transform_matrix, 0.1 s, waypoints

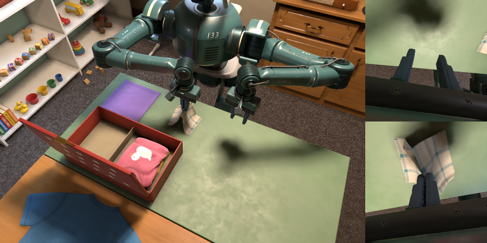R 319 27 86, 0 -1 -100, -7 -100 1, 3. L 327 248 131, 0 0 -100, -20 -98 0, 39. Base. Camera 996 314 946, -56 -25 -79, -39 92 -1
right matrix: 0.997 -0.075 -0.004 0.319 -0.075 -0.997 -0.008 0.027 -0.003 0.009 -1.000 0.086; gripper: 0.003
left matrix: 0.980 -0.199 -0.004 0.327 -0.199 -0.980 0.004 0.248 -0.005 -0.004 -1.000 0.131; gripper: 0.039
base: 0.000 0.000 0.000

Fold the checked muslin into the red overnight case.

right matrix: 0.997 -0.071 -0.009 0.321 -0.071 -0.997 -0.005 0.025 -0.009 0.006 -1.000 0.116; gripper: 0.005
left matrix: 0.978 -0.208 -0.005 0.326 -0.207 -0.978 0.005 0.246 -0.005 -0.003 -1.000 0.131
